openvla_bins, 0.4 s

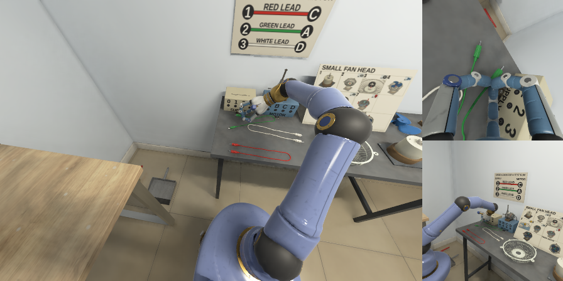R 163 -136 757, -64 33 69, -11 -93 35, 1, tips 0 -11 133, 5 2 130, -8 6 133. Base. Camera 1351, 0 -64 -76

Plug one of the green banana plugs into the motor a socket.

164 127 129 131 181 200 0 128 130 127 127 127 127 129 128 127 128 128 128
